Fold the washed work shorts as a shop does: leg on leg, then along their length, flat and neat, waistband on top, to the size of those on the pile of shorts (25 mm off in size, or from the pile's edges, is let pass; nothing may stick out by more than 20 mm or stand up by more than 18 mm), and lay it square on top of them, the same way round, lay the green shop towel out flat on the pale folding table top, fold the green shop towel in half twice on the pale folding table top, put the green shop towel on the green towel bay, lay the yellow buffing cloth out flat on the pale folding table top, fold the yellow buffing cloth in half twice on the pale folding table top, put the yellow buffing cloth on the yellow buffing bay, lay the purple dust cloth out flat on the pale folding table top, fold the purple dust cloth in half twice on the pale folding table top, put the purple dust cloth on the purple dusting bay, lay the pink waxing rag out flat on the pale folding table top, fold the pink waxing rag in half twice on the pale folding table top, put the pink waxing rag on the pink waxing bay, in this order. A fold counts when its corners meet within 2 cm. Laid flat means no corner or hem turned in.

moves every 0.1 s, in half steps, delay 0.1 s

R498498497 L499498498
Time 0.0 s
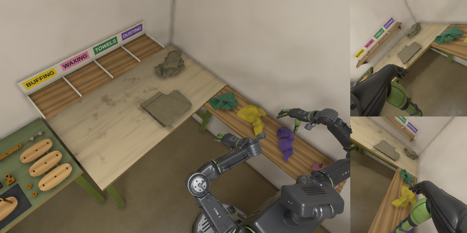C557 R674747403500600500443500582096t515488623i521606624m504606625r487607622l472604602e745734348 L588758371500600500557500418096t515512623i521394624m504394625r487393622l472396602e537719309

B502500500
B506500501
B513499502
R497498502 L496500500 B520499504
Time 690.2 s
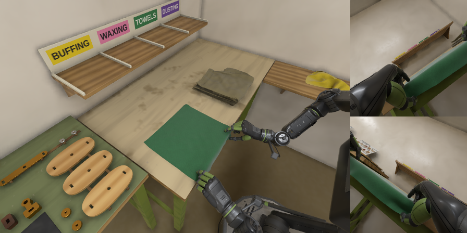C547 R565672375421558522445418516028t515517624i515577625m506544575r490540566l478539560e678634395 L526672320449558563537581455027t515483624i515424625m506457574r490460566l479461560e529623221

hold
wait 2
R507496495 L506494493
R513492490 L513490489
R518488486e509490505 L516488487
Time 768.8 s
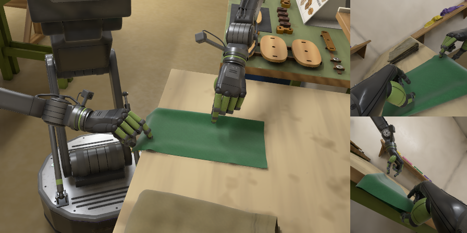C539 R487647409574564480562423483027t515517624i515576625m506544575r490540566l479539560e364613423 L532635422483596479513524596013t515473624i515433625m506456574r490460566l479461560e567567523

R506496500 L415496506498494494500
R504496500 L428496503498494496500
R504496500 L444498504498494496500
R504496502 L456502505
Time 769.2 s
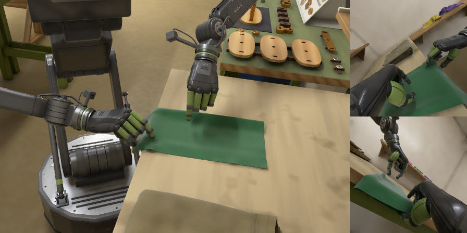C539 R489647409574564480562423483027t515517624i515576625m506544575r490540566l479539560e365613423 L516634423488597477510524597013t515473624i515433625m506456574r490460566l479461560e567572518

R504496502 L464508504
R502494500 L470512504
R502494498 L476514504
R502494500 L484514505
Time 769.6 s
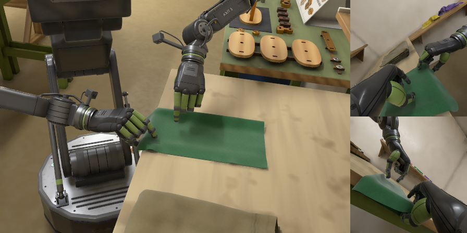C539 R490646408574564480562423483027t515517624i515576625m506544575r490540566l479539560e367613423 L509637424489597477509524597013t515473624i515433625m506456574r490460566l479461560e566577514

R500494500 L490512503
R500494500 L494510504
L496506502
L498502502
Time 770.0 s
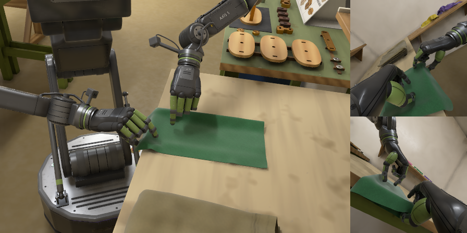C539 R491645408574564480562423483027t515517624i515576625m506544575r490540566l479539560e367613423 L508640424489597477509524597013t515473624i515433625m506456574r490460566l479461560e566579513

hold
R498496502 L498498502
hold
hold
hold
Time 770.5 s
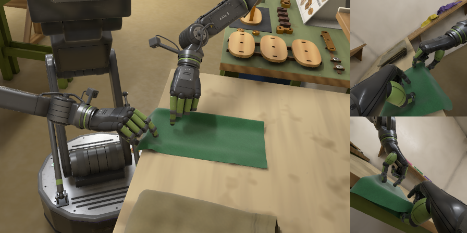C539 R491645408574564480562423483027t515517624i515576625m506544575r490540566l479539560e367613423 L508640424489597477509524597013t515473624i515433625m506456574r490460566l479461560e566579513

hold
R500498502
hold
R500498500
R500498500
R502498500
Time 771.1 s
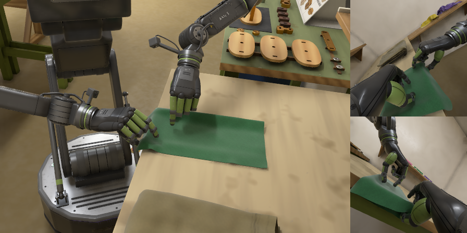C539 R491645408574564480562423483027t515517624i515576625m506544575r490540566l479539560e367613423 L508640424489597477509524597013t515473624i515433625m506456574r490460566l479461560e566579513

hold
R500498500
R500498502
R502498502
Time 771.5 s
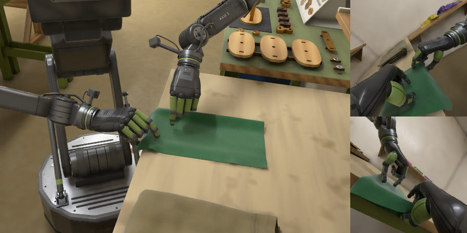C539 R492645408574564480562423483027t515517624i515576625m506544575r490540566l479539560e368613423 L508640424489597477509524597013t515473624i515433625m506456574r490460566l479461560e566579513

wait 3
R500498500t501501500
hold
L498500502
R502496500
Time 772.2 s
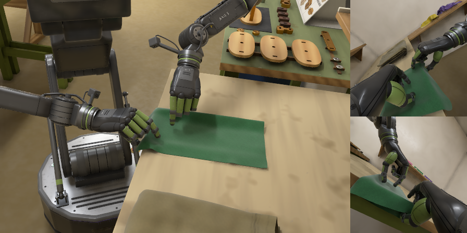C539 R492645408574564480562423483028t515517624i515576625m506544575r490540566l479539560e368613423 L508640424489597477509524597013t515473624i515433625m506456574r490460566l479461560e566579513

L496502500
R500498502 L496502500
L498502502
Rt501503500
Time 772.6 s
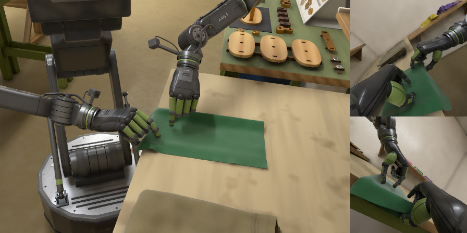C539 R492645408574564480562423483029t515516624i515576625m506544575r490540566l479539560e368613422 L507641424489597477509524597013t515473624i515433625m506456574r490460566l479461560e566580513

R502498502
L498498504
L500498506
Rt501504501 L501498508
L501498508
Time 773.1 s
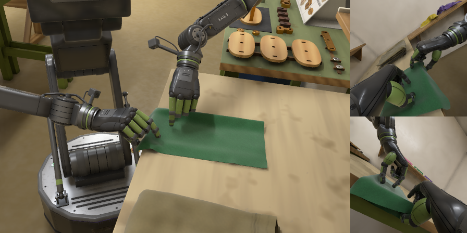C539 R492645408574564480562423483029t515516624i515576625m506544575r490540566l479539560e368613422 L507641425489597477509524597013t515473624i515433625m506456574r490460566l479461560e566580513

Rt501504500 L499498510
L499498512
R502498500 L501496512
Rt501504500 L503496514
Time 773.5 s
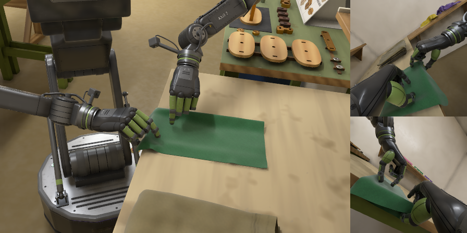C539 R492645408574564480562423483028t515516625i515576625m506544575r490540566l479539560e368613422 L507641427489597477509524597013t515473624i515433625m506456574r490460566l479461560e566579515

Rt501505500 L503498514
L501498514
R500498502t501505499 L499498512
L499498510
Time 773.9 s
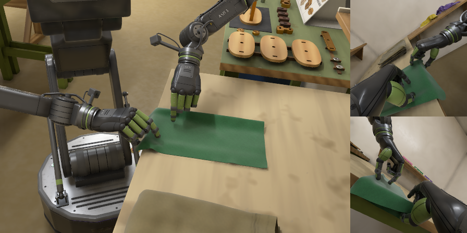C539 R492645408574564480562423483028t515516625i515576625m506544575r490540566l479539560e368613422 L508641430489597477509524597013t515473624i515433625m506456574r490460566l479461560e566577518

Rt501505499 L499498508
R502496500
Lt500501500
hold
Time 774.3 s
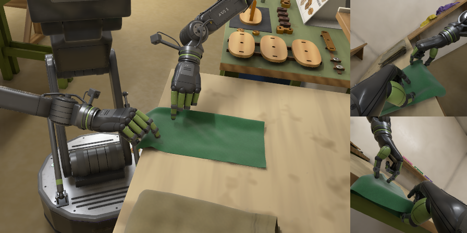C539 R492645408574564480562423483028t515517624i515576625m506544575r490540566l479539560e368613423 L508641431489597477509524597013t515472624i515433625m506456574r490460566l479461560e566577519

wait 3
Rt500505500 L500494500t501502501
L500488500
L498482502t500501500
L498480500t500499500
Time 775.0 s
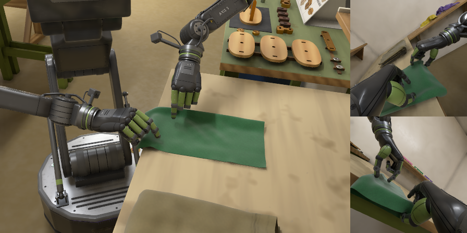C539 R492645408574564480562423483028t515517624i515576625m506544575r490540566l479539560e368613423 L508639431489597477509524597014t515474625i515433625m506456574r490460566l479461560e566576519

L496486496
L493494489
L486498477
L482500471
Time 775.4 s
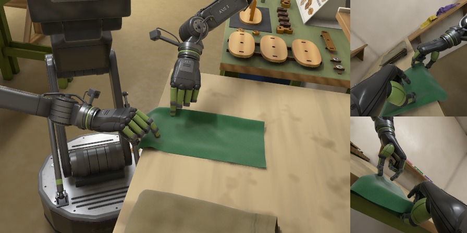C539 R492645408574564480562423483028t515517625i515576625m506544575r490540566l479539560e368613423 L507637429489597477509524597013t515473625i515433625m506456574r490460566l479461560e566576518

L486502477
L493506489
L498510498
L500514500
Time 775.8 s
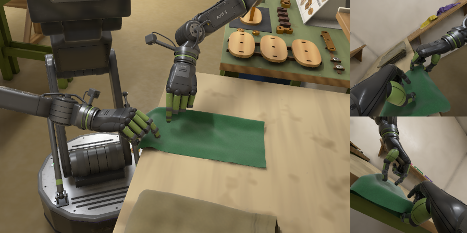C539 R492645408574564480562423483028t515517625i515576625m506544575r490540566l479539560e368613423 L505639425489597477509524597013t515473625i515433625m506456574r490460566l479461560e566580513

L500512498
Rt500505499 L498510500
hold
hold
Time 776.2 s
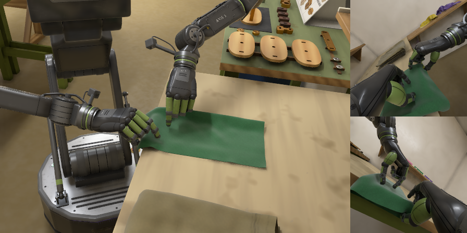C539 R492645408574564480562423483027t515517624i515576625m506544575r490540566l479539560e368613423 L505641425489597477509524597013t515473625i515433625m506456574r490460566l479461560e565581512

L500500500
R500496502 Lt500501500
hold
R502496500
L500498500
hold
Rt501504500
Lt499501500
L498500502
hold
L500500502
L500500506
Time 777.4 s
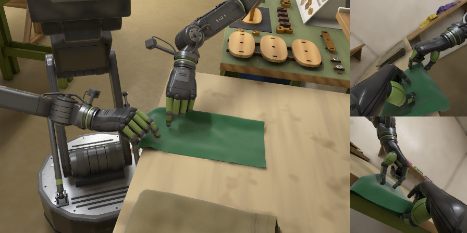C539 R492645408574564480562423483027t515517624i515576625m506544575r490540566l479539560e368613423 L505641425489597477509524597013t515473624i515433625m506456574r490460566l479461560e565581512

Rt500504500 L501500510
L501498512
L501498512
L501500512
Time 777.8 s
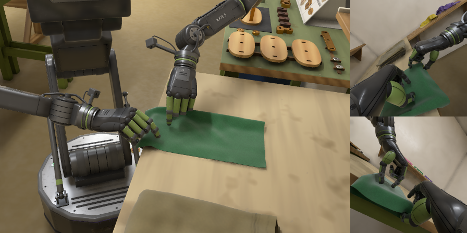C539 R492645408574564480562423483027t515517624i515576625m506544575r490540566l479539560e368613422 L506641427489597477509524597013t515472624i515433625m506456574r490460566l479461560e565580514

L501500512t500502500
L501500512
L501500510
L500500506t500503501
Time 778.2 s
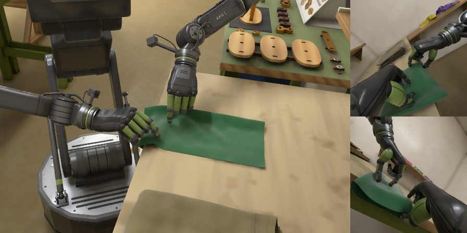C539 R492645408574564480562423483027t515517624i515576625m506544575r490540566l479539560e368613422 L506641429489597477509524597012t515472624i515433625m506456574r490460566l479461560e566580516

hold
Lt500504501
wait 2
Lt500505501
Rt501504500
R500500502
L500500502t500505501
R496502502
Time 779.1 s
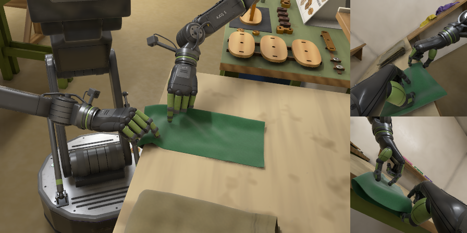C539 R492645408574564480562423483026t515518624i515576625m506544575r490540566l479539560e368613423 L506641429489597477509524597012t515472624i515433625m506456574r490460566l479461560e566579516

R494502504t501502500 Lt500506501
R488502503
R484500503t500498500 L498500502
R478500503t499497500
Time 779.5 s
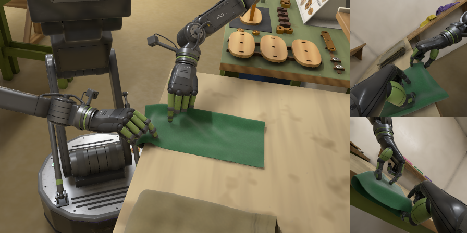C539 R490646408574564480562423483025t516520624i515576625m506544575r490540566l479539560e366614423 L506641429489597477509524597013t515473624i515433625m506456574r490460566l479461560e566579516

R474500504
R468498506 Lt499505501
R463496508
R465496508
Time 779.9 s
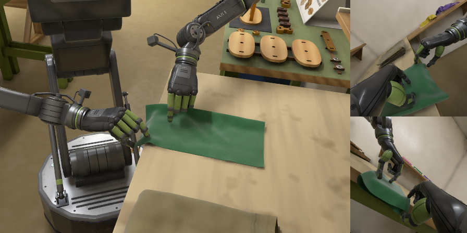C539 R484646409574564480562423483027t515518624i515576625m506544575r490540566l479539560e362613424 L506641429489597477509524597014t515473624i515433625m506456574r490460566l479461560e566579516

R474496506
R486496503
hold
hold
